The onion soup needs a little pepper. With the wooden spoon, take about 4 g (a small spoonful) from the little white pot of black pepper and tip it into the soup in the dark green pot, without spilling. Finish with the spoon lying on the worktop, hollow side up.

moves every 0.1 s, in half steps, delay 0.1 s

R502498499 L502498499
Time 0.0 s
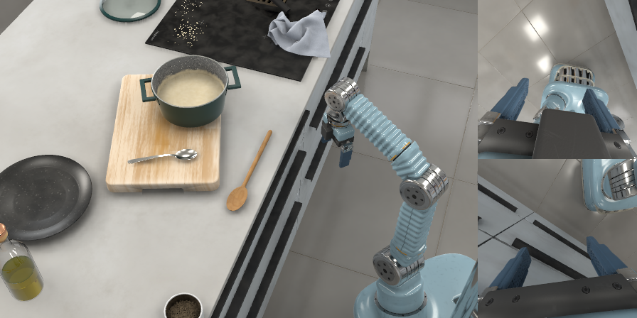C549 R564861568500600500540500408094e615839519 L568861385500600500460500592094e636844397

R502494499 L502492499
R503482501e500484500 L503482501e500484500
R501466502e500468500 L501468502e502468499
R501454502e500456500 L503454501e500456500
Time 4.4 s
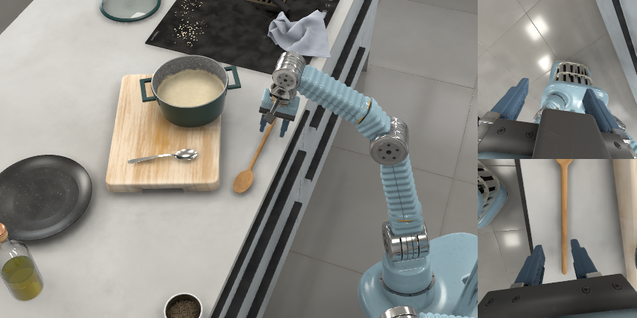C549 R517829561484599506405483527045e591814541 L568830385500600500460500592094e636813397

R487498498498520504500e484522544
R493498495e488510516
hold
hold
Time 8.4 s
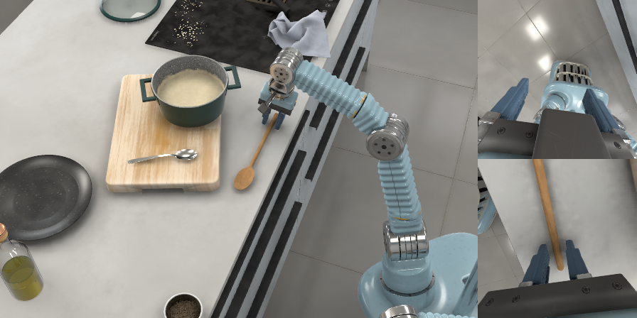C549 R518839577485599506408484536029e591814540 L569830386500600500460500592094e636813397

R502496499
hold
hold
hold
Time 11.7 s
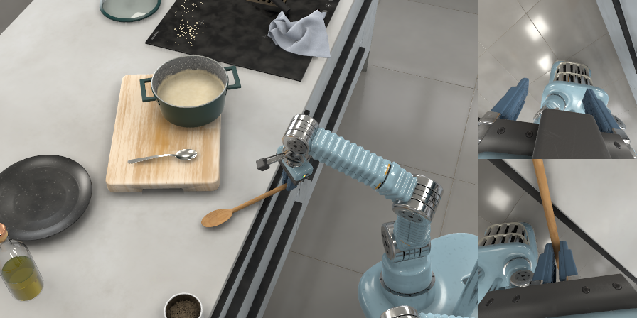C549 R527839522493599514451484586012e601812489 L568830385500600500460500592094e636813397

R503498501
hold
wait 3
R501498502
R499498503
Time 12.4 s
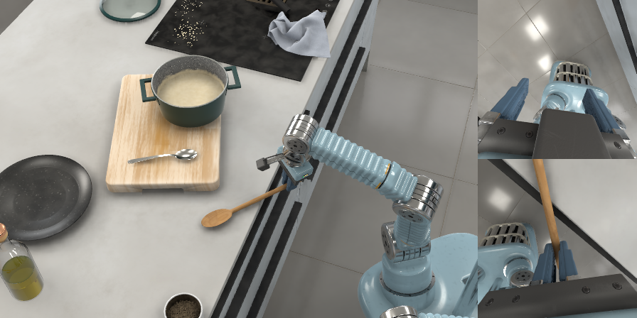C549 R527839522493599514451484586012e601812489 L569830385500600500460500592094e636813397

hold
hold
hold
R503498501500500500514
R503498501500500500508
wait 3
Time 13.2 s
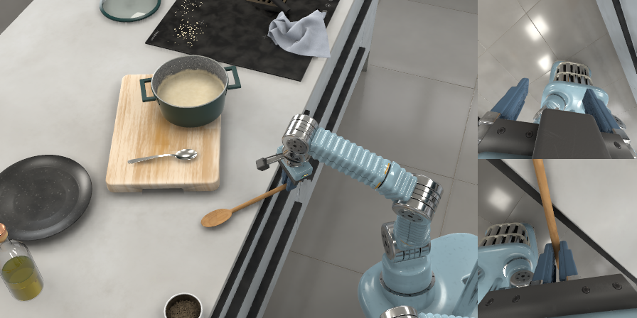C549 R527840522493599514451484586012e601812489 L569830385500600500460500592094e636813397

hold
hold
hold
R500496500499500503504
R500494500495500507500
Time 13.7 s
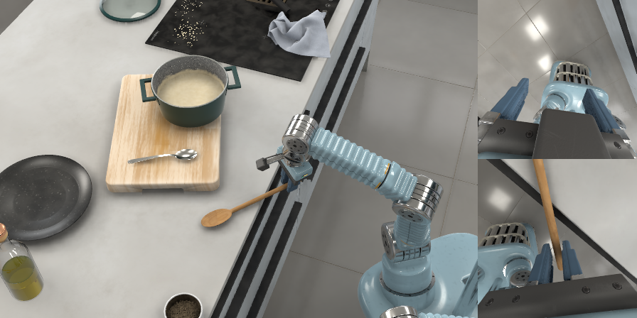C549 R527840522492599513451484586021e601812489 L568830385500600500460500592094e636813397

R500492500488498516510
R502490499481496523500
R500490500476494530505
R499490498471494538500
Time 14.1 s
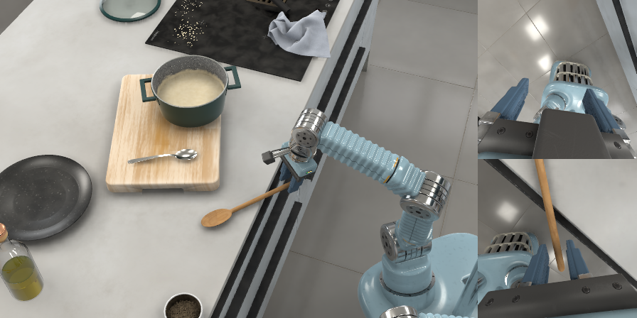C549 R527838522477597501451487586036e609811492 L569830385500600500460500592094e636813397

R498490497469494541500
R496492498470496543500
R497494499470496543500e561504509
R497496499468496544500
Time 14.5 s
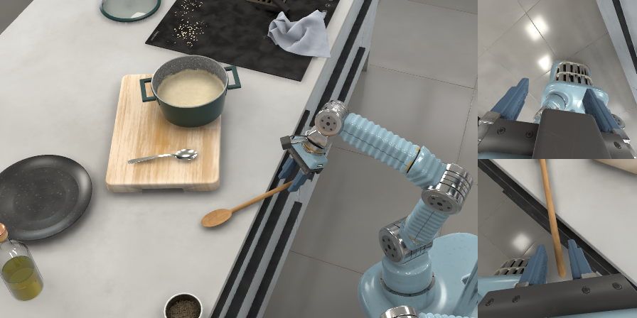C549 R526837521449584479451492587036e622811495 L569830385500600500460500592094e636813397

R496496498470496543500
R496498498471498545500
R498498497471498545500
R499498498471498545500
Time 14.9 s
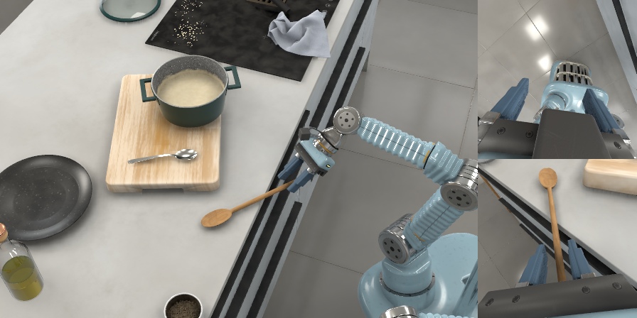C549 R525837520427557462451496587036e635812500 L569830385500600500460500592094e636813397

R499498498471498545500e545508538
R499496498471498545500
R500496500472498547500
R500498500473498546500e520506555
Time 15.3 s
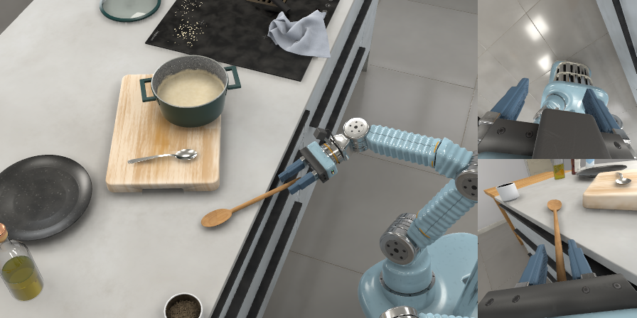C549 R524837520415521452451499587036e644814510 L569830385500600500460500592094e636813397

R501498502474500543500
R501498502476500539500
R504496502483500531500
R503496501489500520500
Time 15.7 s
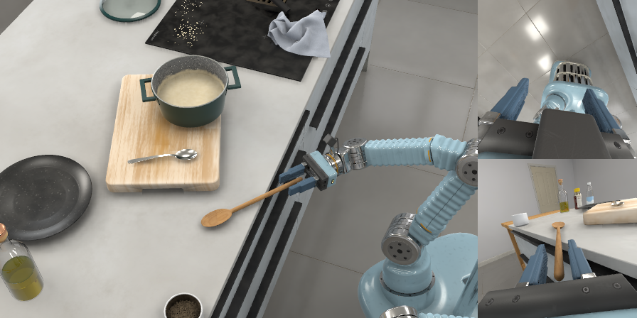C549 R524837520414489451451500587036e643814520 L568830385500600500460500592094e636813397

R503496501494500513500
hold
hold
hold
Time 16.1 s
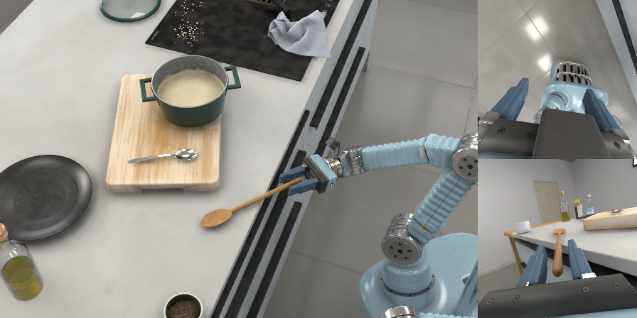C549 R524837520414483451451499587036e642814522 L568830385500600500460500592094e636813397

hold
R502496499500500500464
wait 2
R501498502
hold
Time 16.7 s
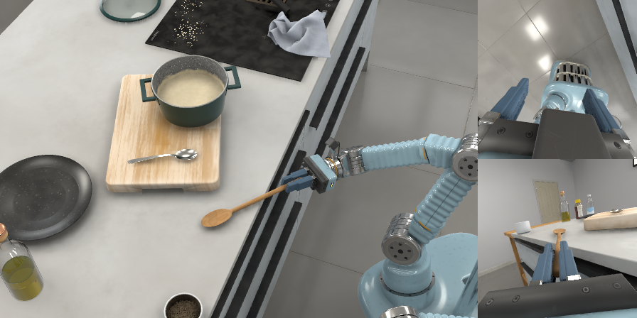C549 R524837520414483451451499587012e642814522 L568830385500600500460500592094e636813397

hold
R503496501
R503488501
R502476499
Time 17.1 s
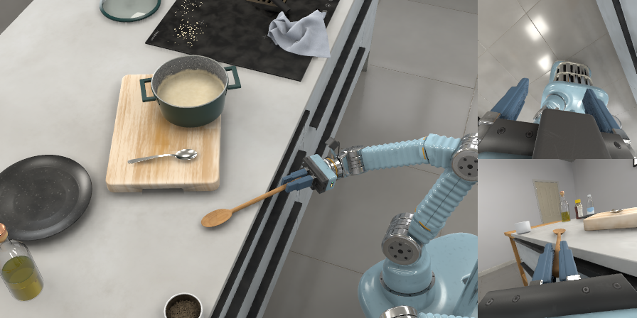C549 R524837520414483451451499587012e642814521 L568830385500600500460500592094e636813397

R500450493502500496500
R500426484506500490500e530510469
R496398465510498485500e529510458
R493380448514496480500e513506458
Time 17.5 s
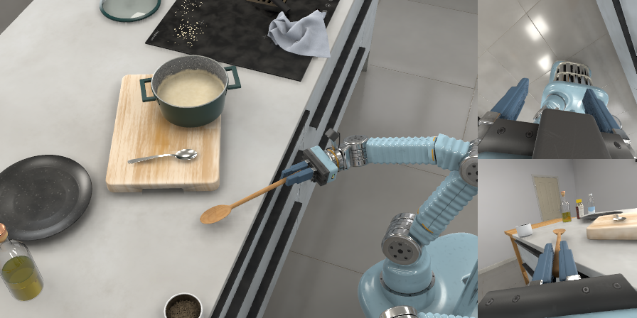C549 R523823516414492450450499587012e647815516 L569830385500600500460500592094e636813397

R488372428516496477500e492498454
R483376415517496474500e465488448
R477388400519494473500e441480451
R473402393519492473500e424480456
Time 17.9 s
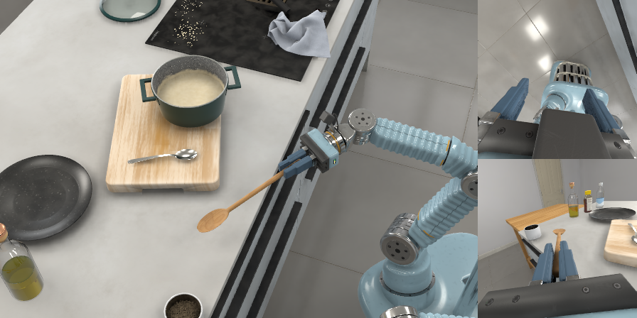C549 R519798499416516447446497584012e641813505 L569831385500600500460500592094e636813397

R472418392516492477500e414480464
R472430392516492479500
R472442392516492479500
R470452393515492482500
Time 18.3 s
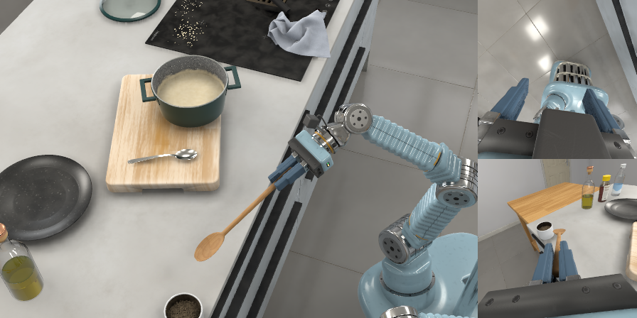C549 R513784476424538447442496581012e621810498 L569830385500600500460500592094e636813397

R472462403512492484500
R476468415509492488500
R484478440507494492500
R490486462503496494500
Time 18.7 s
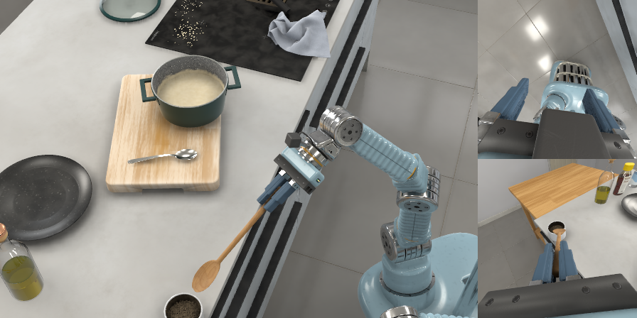C549 R508778458431550449438495578012e598811495 L568831385500600500460500592094e636813397

R496490481
hold
hold
hold
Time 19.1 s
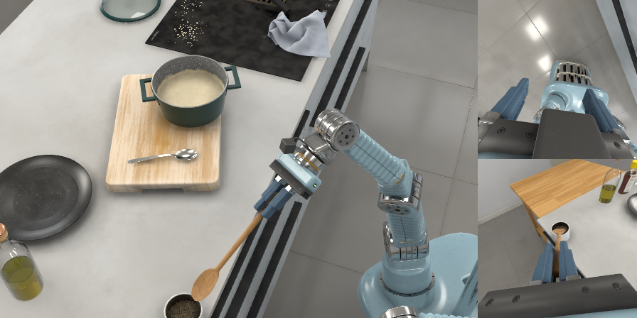C549 R507777455432552448437496578012e592812495 L569830385500600500460500592094e636813397

R497504499502500499500
R491512496
R484520493503498498500
R481524490503498498500
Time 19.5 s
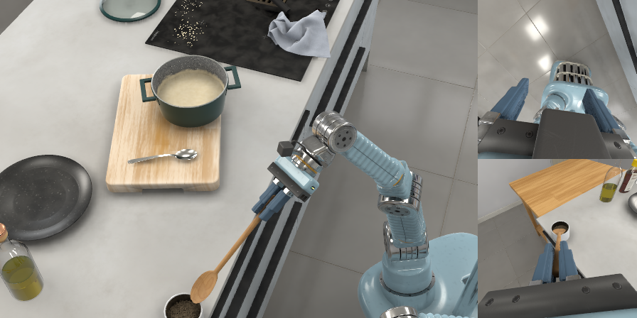C549 R505780454433553448437495577012e591813494 L569830385500600500460500592094e636813397

R477528488503500498500
R478528485
R480522486
R483518487499500498500
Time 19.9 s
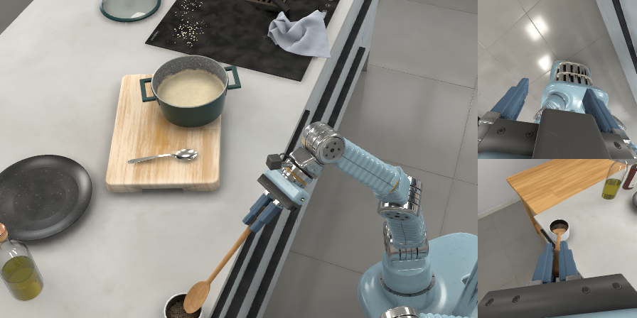C549 R500786451434555449437495577012e591814490 L569830385500600500460500592094e636813397

R484514488501500497500
R484514488
R484514488
R484514488502500499500
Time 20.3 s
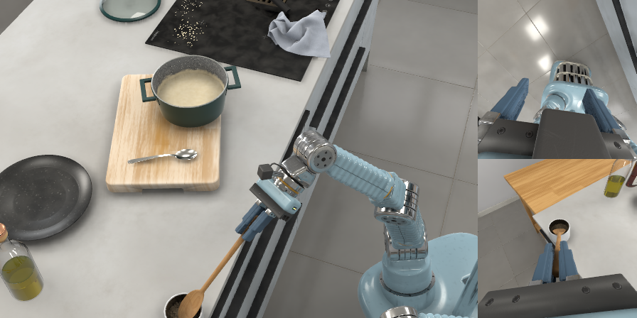C549 R496790448434556449436495577012e589815489 L569830385500600500460500592094e636813397

R485512490
R486512492
R493508495
hold
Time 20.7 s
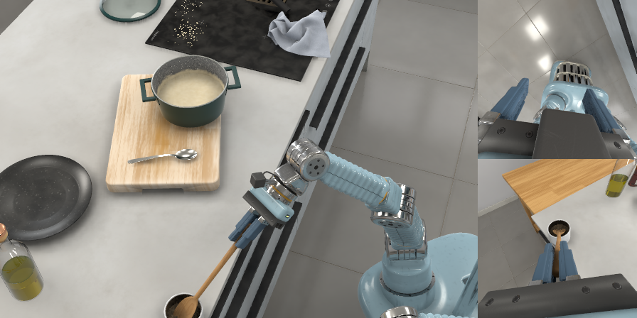C549 R493793446434556450436495577012e587816487 L569830385500600500460500592094e636813397

R506502503497500502500
R511506507495500507500
R519510512491500512500
R522512517488500516500e588486500
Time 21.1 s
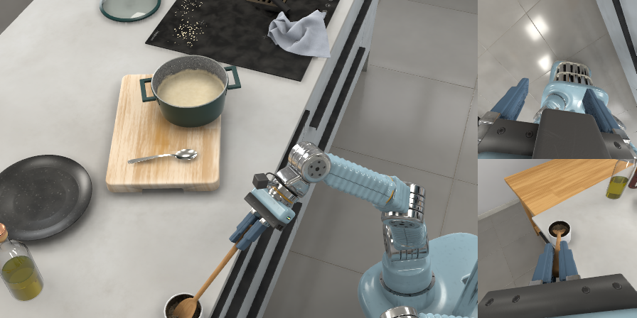C549 R495794447432551447436495577012e597814487 L569830385500600500460500592094e636813397

R523514519487500517500
R524516518488500519500
R524520518486500520500
R524522518486500520500
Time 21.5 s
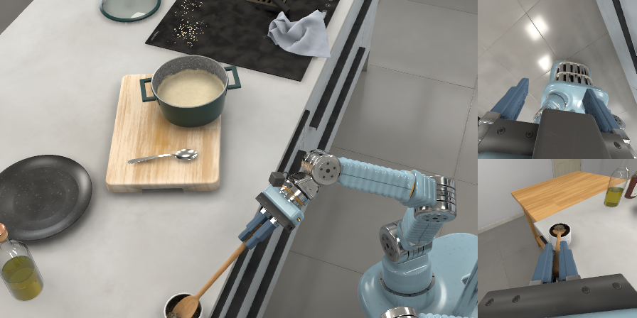C549 R499798450426535443437494577012e615811490 L569830385500600500460500592094e636813397

R521526516485502518500
R518526515487500517500
R518528515487500517500
R518526515486500520500
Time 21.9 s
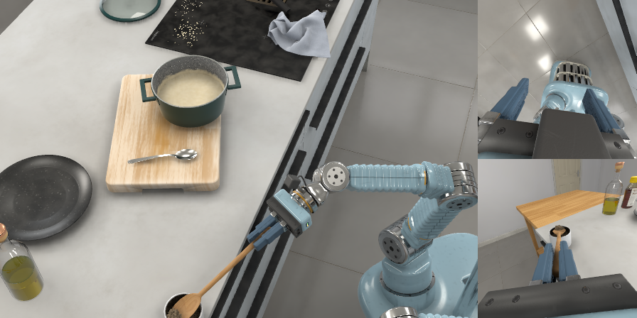C549 R503804454422519440438493578012e626810500 L569830385500600500460500592094e636813397

R516528512486500520500e519494584
R515534510487500517500e507496577
R514538508488498516500e508500534
R512536509487498517500e514504480
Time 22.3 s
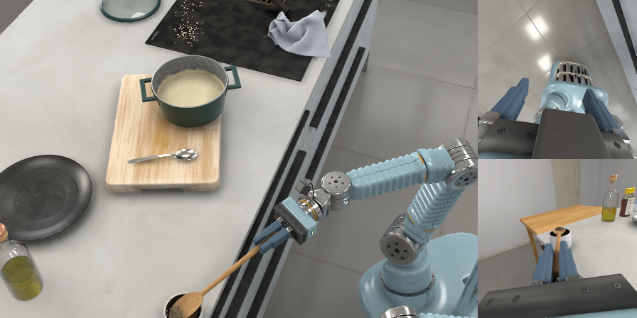C549 R506812455421503439438494579012e629810514 L569830385500600500460500592094e636813397

R508530507486500520500e515506443
R506528506486502520500e506506434
R503524505488502516500e498506448
R503518505491500512500
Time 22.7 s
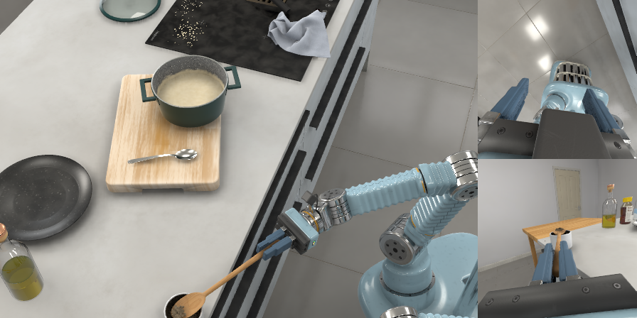C549 R507819457421487440440493580012e631811502 L569830385500600500460500592094e636813397

R502508503
hold
hold
hold
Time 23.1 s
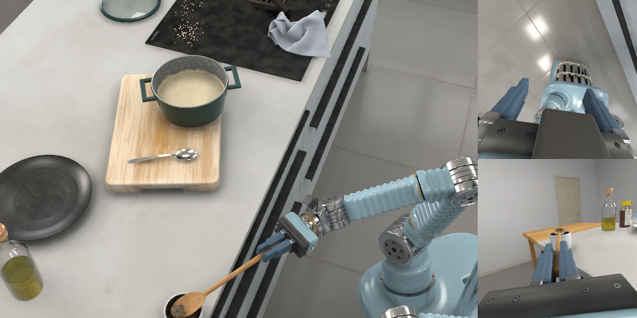C549 R507820457422484440440493579012e631811501 L569830385500600500460500592094e636813397

hold
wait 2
R501494502499502503500
R501492502
R503490505
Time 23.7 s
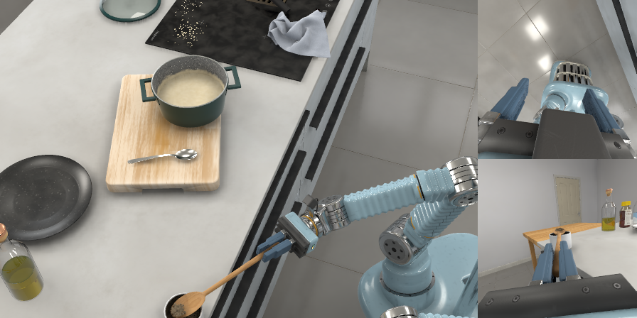C549 R507820457422483440440493580012e631811500 L569830385500600500460500592094e636813397

R504486511497502502500
R507482517
R508478521498504504500
R509476532498508504500
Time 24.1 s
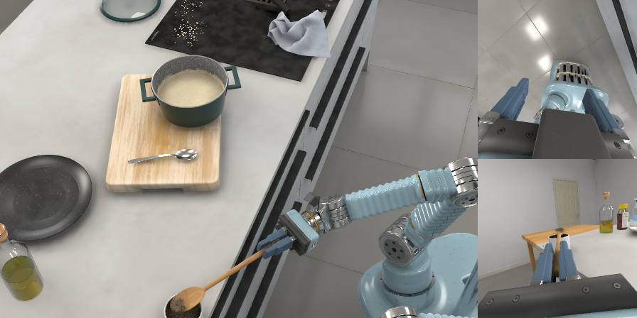C549 R508817459421481441441493581012e633812501 L569830385500600500460500592094e636813397

R512476541498510504500
R516476548498510501500
R518478554498512501500
R516478560498514501500
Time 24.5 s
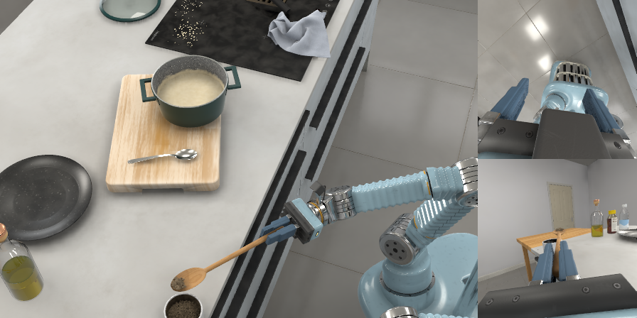C549 R511813468418480447447493585012e639813502 L569830385500600500460500592094e636813397

R517476562498514501500
R517478564500514500500e531512501
R517478564501516502500
R515480565500516500500
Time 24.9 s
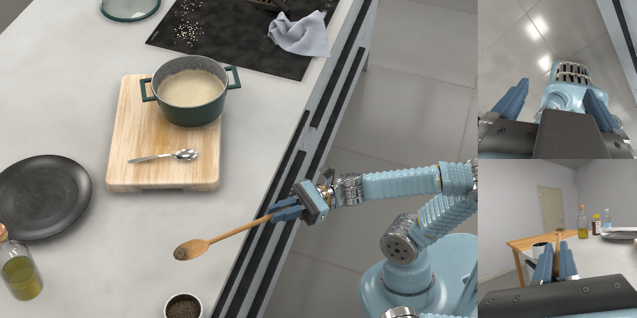C549 R514809481413480456456493590012e646816503 L569830385500600500460500592094e636813397

R516480563498514501500
R515480565498514501500
R514482564500516500500
R514482564500516500500
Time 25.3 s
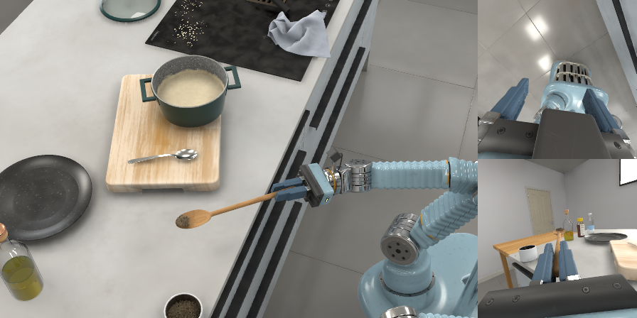C549 R517806494409479465466494594012e650818505 L569830385500600500460500592094e636813397

R511482563500516500500
R511484563499514503500
R511484563499516503500
R510486561500516500500e506504494
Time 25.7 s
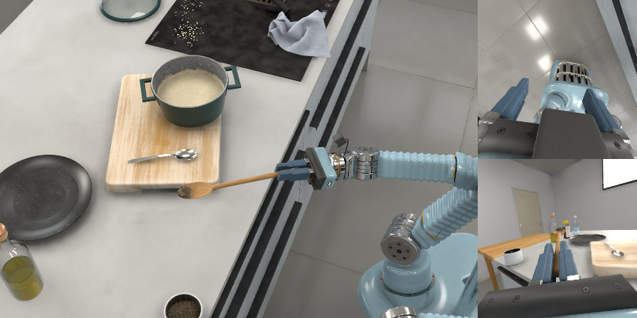C549 R519803507405479475476493597012e653819506 L569830385500600500460500592094e636813397

R508486562500516500500
R507488563498514501500
R508488562498514501500
R508490562500516500500
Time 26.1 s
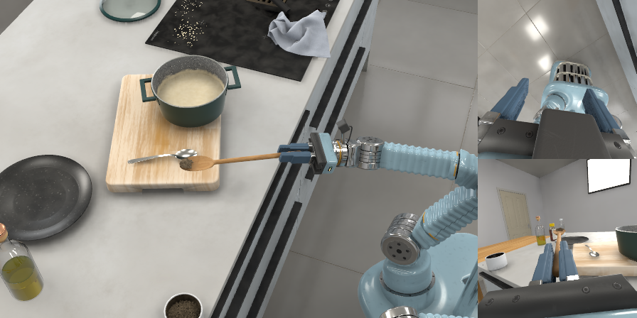C549 R520801520403479486487494599012e654819506 L568831385500600500460500592094e636813397

R507492563500516500500
R504492562501516502500
R504492562501516502500
R503492561498516501500
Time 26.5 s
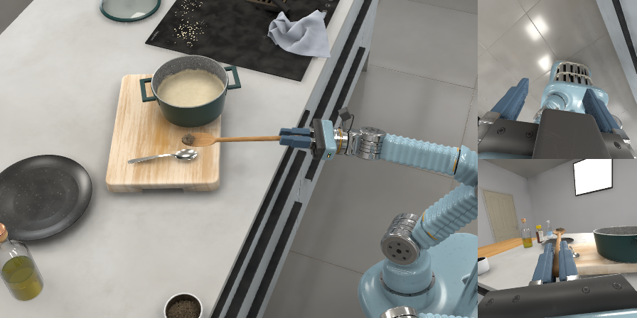C549 R521800533402479497498493600012e652818506 L568830385500600500460500592094e636813397

R504494562498516501500
R501496562500514500500
R502496563500514500500e477490492
R500496564500516500500e473488490
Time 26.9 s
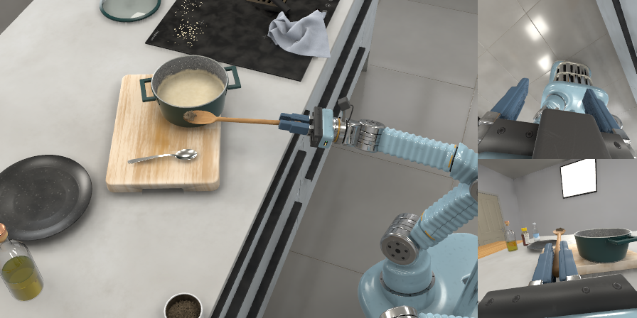C549 R521799545402480507509493599012e649817505 L569830385500600500460500592094e636813397

R499496563499516503500
R499496563499516503500
R498496561500516500500
R497496559500514500500
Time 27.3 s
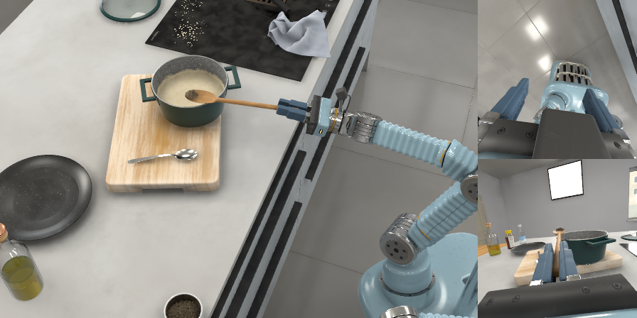C549 R520799559404479518520494598012e643814504 L568831385500600500460500592094e636813397

R496496553500512500500
R497498543500510500500
R498496533501508502500
R501496525499506503500
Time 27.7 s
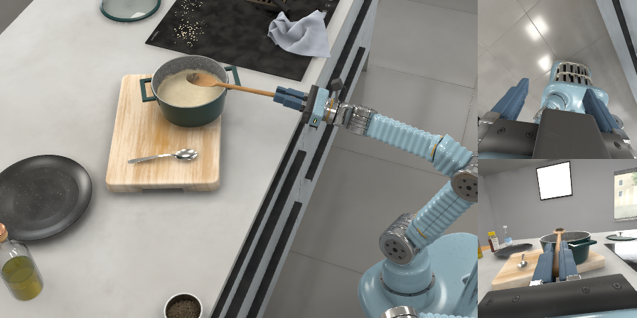C549 R519799569406480526528493596012e638812505 L568830385500600500460500592094e636813397

R500496516498504501500
R501496506500502500500
R501498502
hold
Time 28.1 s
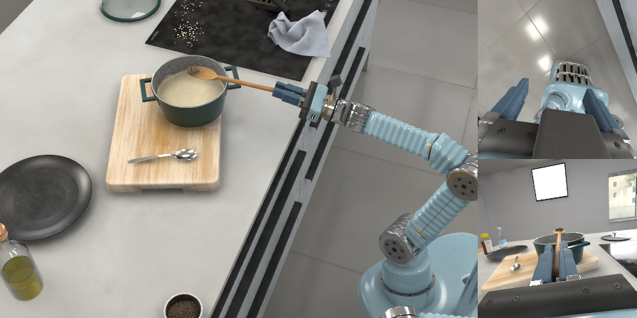C549 R519799572406479528530494595012e637812505 L569830385500600500460500592094e636813397

hold
R503494501504500495500
R503490501508500491500
R503484501515498482500e521504532
R501478502523498475500
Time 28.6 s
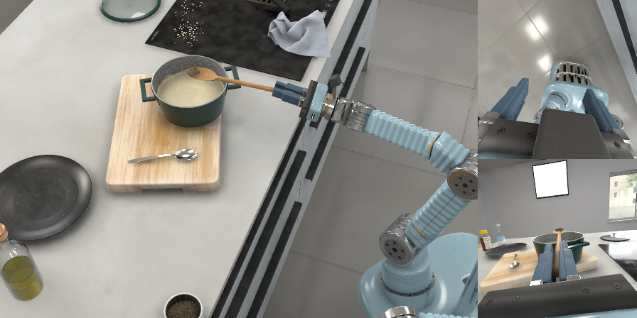C549 R519798571405483527529488595012e639812509 L569830385500600500460500592094e636813397

R499474503532498472500
R499476503540496472500
R499482503545494474500
R501488502549492476500
